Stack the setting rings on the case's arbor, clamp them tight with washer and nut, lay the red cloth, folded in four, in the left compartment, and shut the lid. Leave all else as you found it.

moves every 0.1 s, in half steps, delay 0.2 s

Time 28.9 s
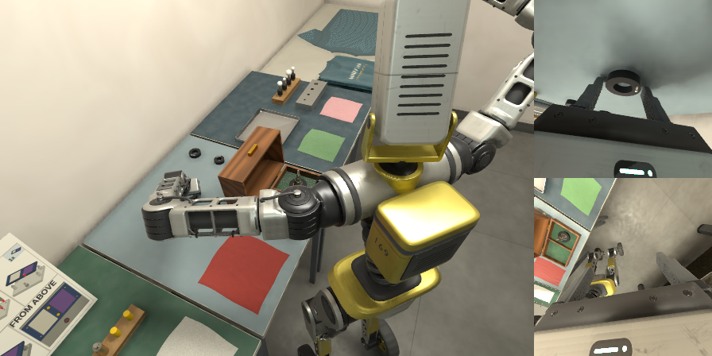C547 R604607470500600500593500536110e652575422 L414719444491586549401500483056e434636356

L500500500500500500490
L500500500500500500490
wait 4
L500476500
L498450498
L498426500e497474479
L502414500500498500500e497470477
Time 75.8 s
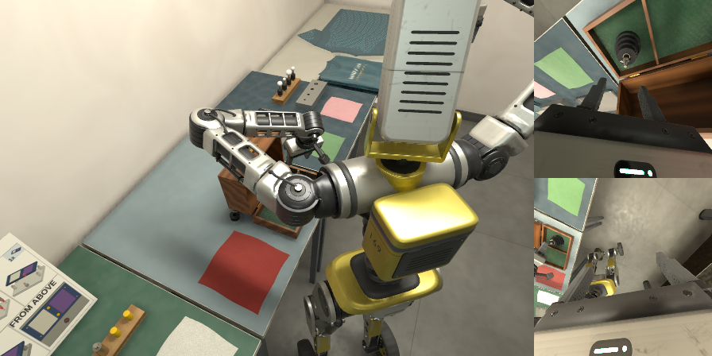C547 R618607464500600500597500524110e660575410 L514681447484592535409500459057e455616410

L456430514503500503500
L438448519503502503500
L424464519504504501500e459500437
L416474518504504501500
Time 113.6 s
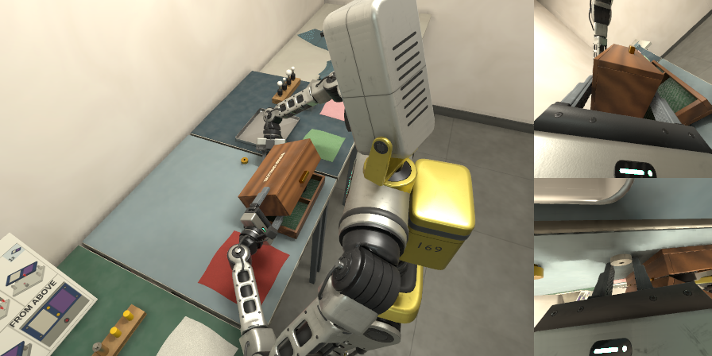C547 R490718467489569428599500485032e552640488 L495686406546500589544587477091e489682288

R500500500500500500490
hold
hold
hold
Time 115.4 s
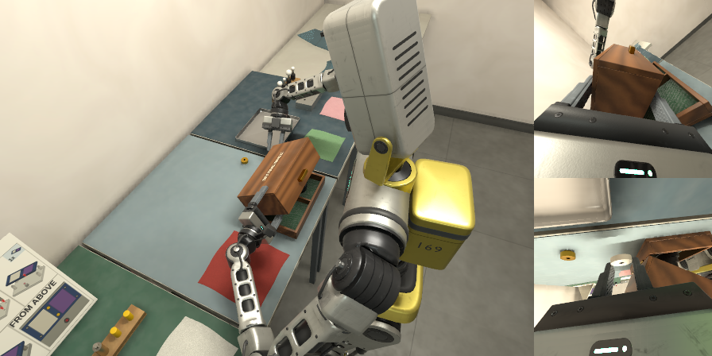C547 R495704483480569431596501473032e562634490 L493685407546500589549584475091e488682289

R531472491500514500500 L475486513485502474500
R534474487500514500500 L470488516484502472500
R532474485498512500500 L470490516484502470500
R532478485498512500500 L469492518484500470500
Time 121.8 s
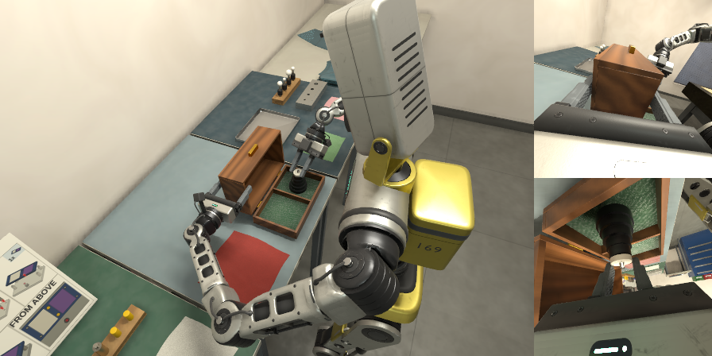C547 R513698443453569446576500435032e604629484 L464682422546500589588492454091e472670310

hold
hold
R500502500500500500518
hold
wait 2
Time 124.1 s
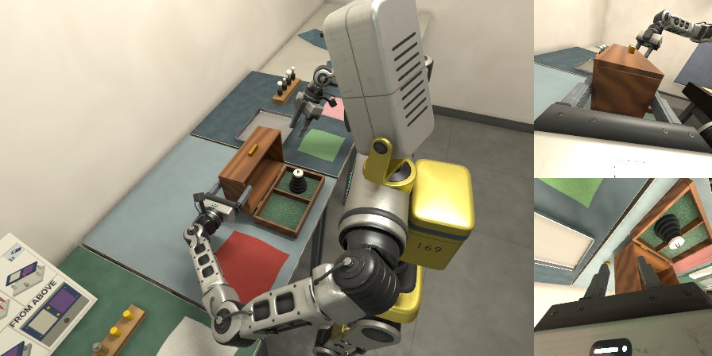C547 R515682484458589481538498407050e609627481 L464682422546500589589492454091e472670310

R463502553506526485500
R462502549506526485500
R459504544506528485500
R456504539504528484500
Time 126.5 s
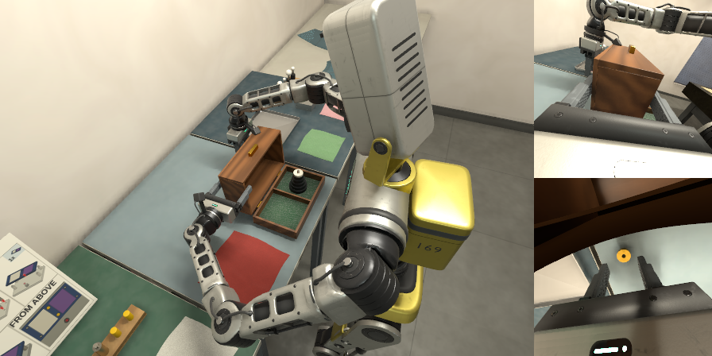C547 R464707485501600500454501411050e535637481 L464682422546500589589492454091e472670310

Re498484500
Re496468499
R498500500e490470498
Re488474497
Re491470496
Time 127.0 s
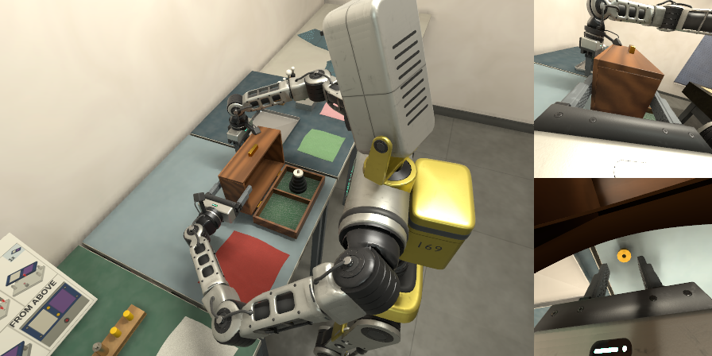C547 R464707485500600500454500411050e534634481 L464682422546500589589492454091e472669310

Re493468496
Re491468494
Re489468493
Re488468491 Le500502502
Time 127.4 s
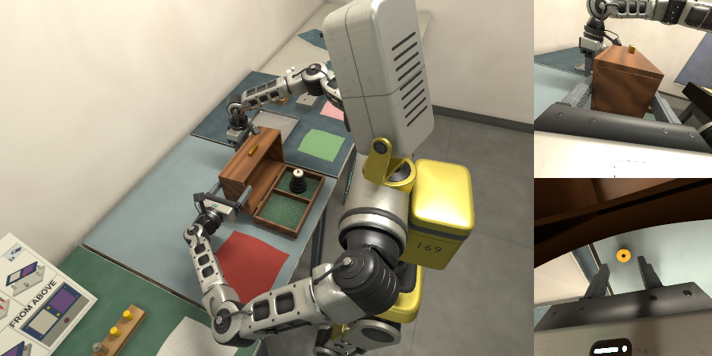C547 R464707485500600500454500411050e532628480 L464682422546500589589492454091e472670310

hold
R500496502
hold
hold
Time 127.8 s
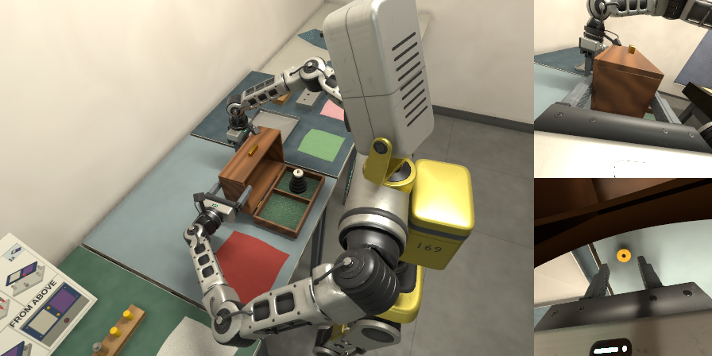C547 R464707485500600500454500411050e531624479 L464682422546500589589492454091e472670310

R500510500500502500503
R500522500500504500497
R498532498500506500500
R497536497500508502492
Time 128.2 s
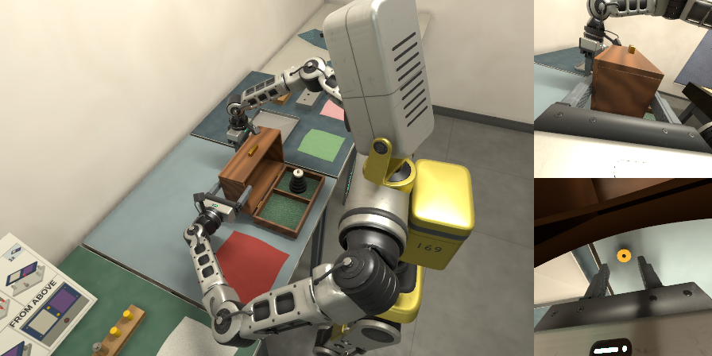C547 R464707486500600500454500411053e530624479 L464682422546500589589492454091e472670310

R497538497500508502500
R498536498500506500500
R498528498500506500500
R498518498
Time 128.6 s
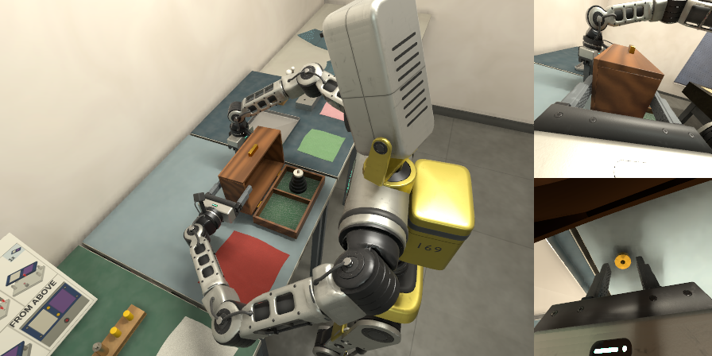C547 R464715485500600500449500414045e529628478 L464682422546500589589492454091e472670310

R500510498
R500502500500500500503
hold
hold
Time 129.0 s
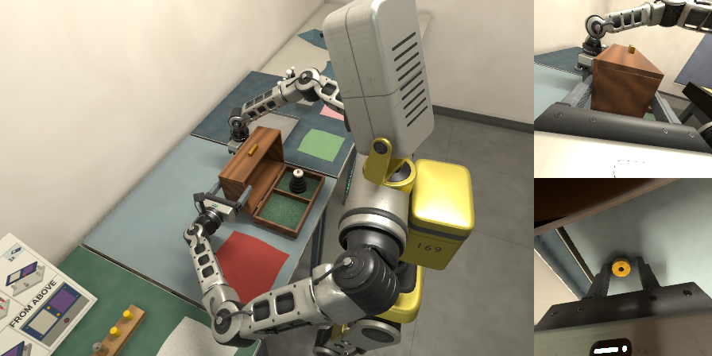C547 R464720485500600500447500415045e527631477 L464682422546500589589492454091e472670310

R500500500500500500496
hold
hold
R503500503500500500495
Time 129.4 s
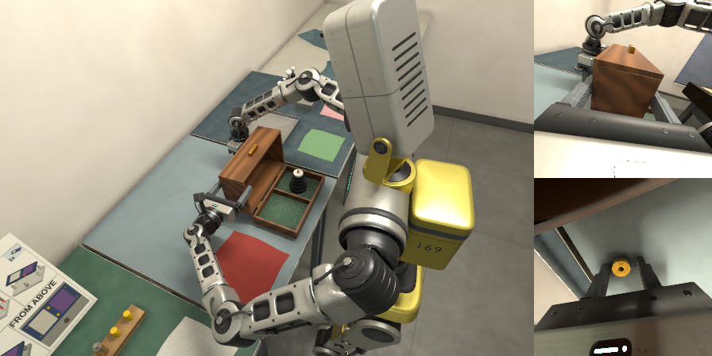C547 R463720485500600500447500415044e527631477 L464682422546500589589492454091e472670310

R505500503
R503500503
hold
R500500500500500500461
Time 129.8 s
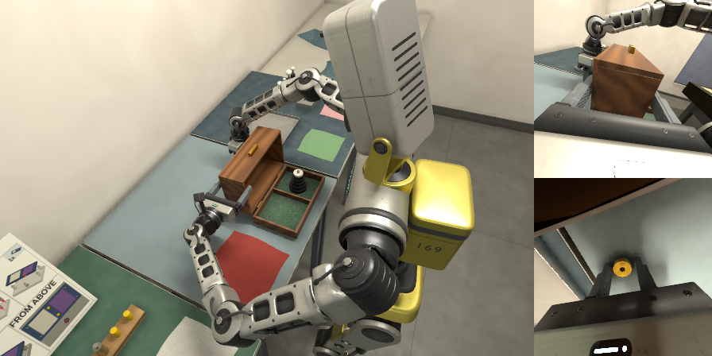C547 R464720485500600500447500415039e528631477 L464682422546500589589492454091e472670310

hold
hold
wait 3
R500474502
R498444502
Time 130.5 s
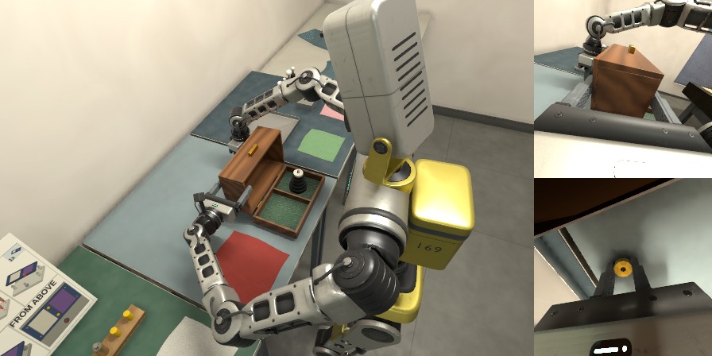C547 R464720485500600500446500416028e528631477 L464682422546500589589492454091e472670310

R497418503
R499406504
R499400504
R500402502500498500500
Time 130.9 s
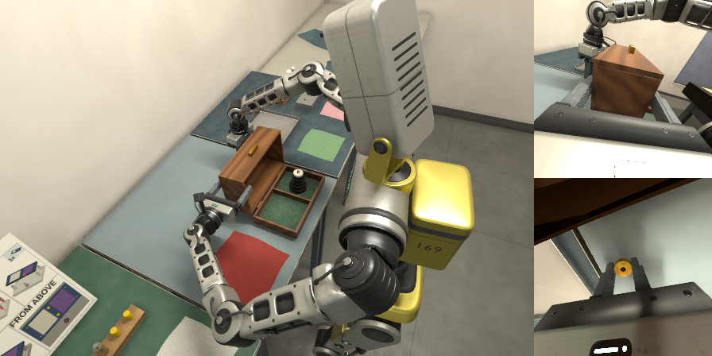C547 R464712485500600500447500415028e530625479 L464682422546500589589492454091e472670310

R500414500500490500500e512458501
R500426498500480498500e507466497
R503438497500472498500e509472498
R505448497500466500500
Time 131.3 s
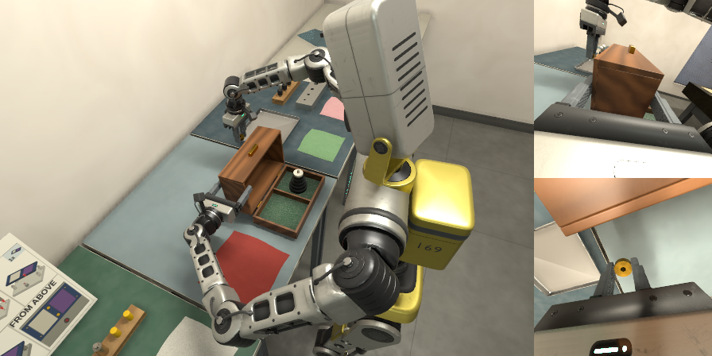C547 R463688486499600500449500414028e534615480 L464682422546500589589492454091e472670310

R509454496498464500500
R512458494498464500500
R512464492500462500500
R512468492500462500500
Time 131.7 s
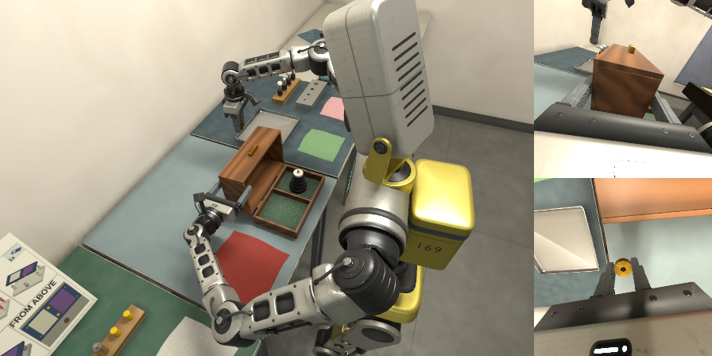C547 R465675485500600500472500404028e536610480 L464682422546500589589492454091e472670310

R512474491500464500500
R513478489500464500500
R515484489500464500500
R516490491500464500500
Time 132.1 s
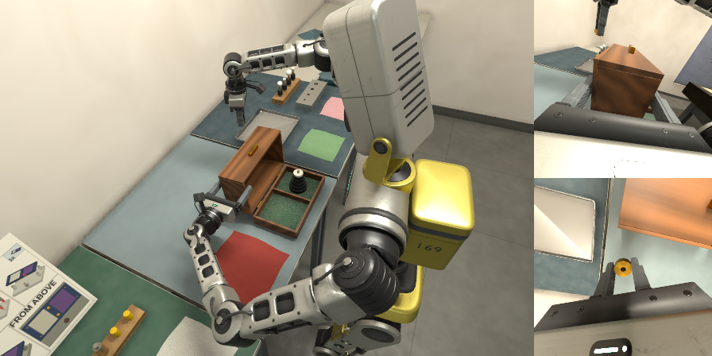C547 R467669483500600500497500400028e540608481 L464682422546500589589492454091e472670310

R519492490500464500500
R521494488500464500500
R522494485500464500500
R524494483498464498500e521492505
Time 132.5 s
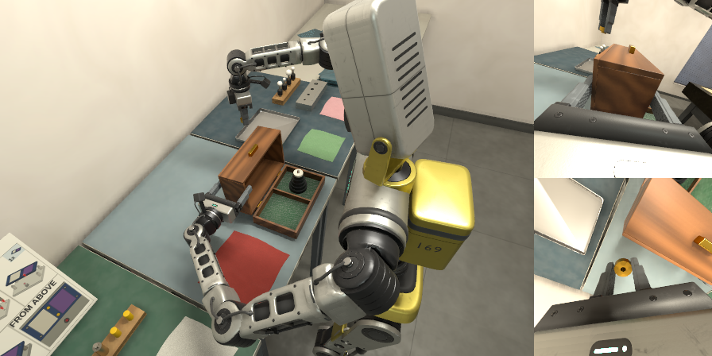C547 R471666481500600500529500404028e544607483 L464682422546500589589492454091e472670310

R526494483498464498500
R529494482500464500500
R529494480500464500500
R529494480500464500500
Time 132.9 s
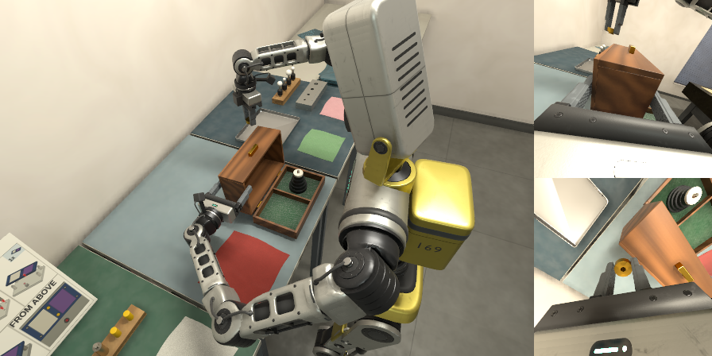C547 R477664477500600500554500416028e548606484 L464682422546500589589492454091e472670310

R529496480500462500500
R531498480500464500500
R532498479498464500500
R532498479498464500500
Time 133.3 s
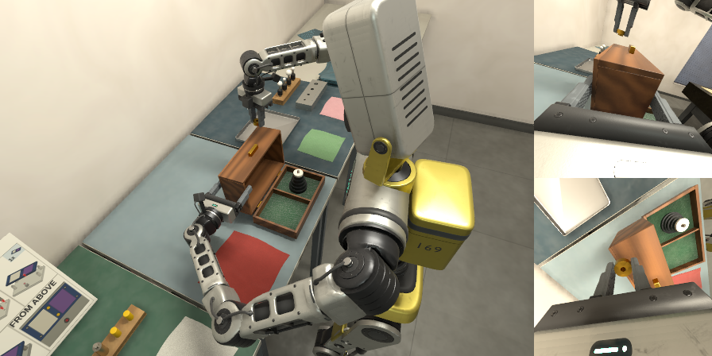C547 R483663473500600500576500435028e554607486 L464682422546500589589492454091e472670310

R529498480500464500500
R527500480500464500500
R528500478500464498500
R530502478500464498500e518500502
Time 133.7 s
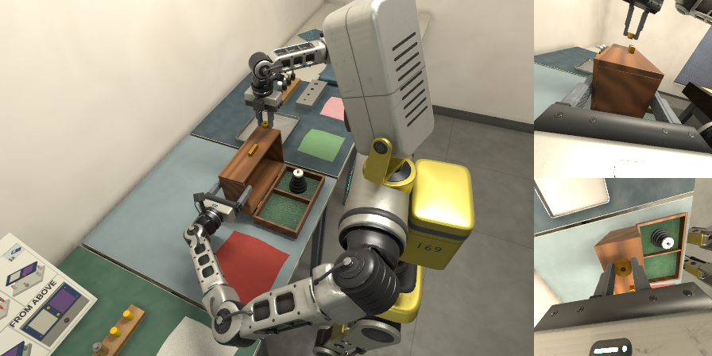C547 R490663468500600500591500459028e560609488 L464682422546500589589492454091e472670310

R530502476500464500500e520500503
R530502476498462500500
R530504476498462500500
R531506474500464500500
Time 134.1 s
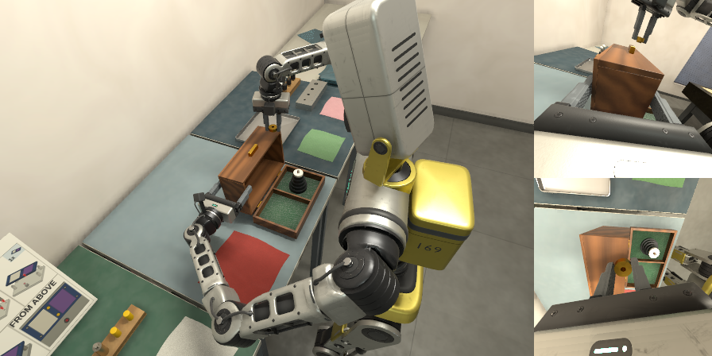C547 R497663463500600500599500486028e564610489 L464682422546500589589492454091e472670310

R529508474500464500500
R529508474500464500500
R526508475500464500500
R526510477500464498500
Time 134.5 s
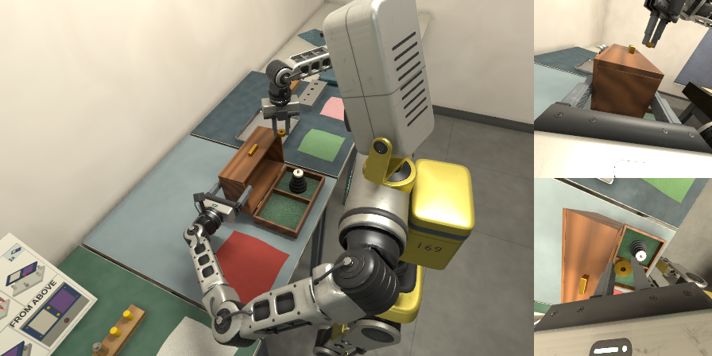C547 R503665458500600500599500515028e568612490 L464682422546500589589492454091e472670310

R523512479498464498500
R521512480498464500500
R518512484500464500500
R518512486500464500500e508500500
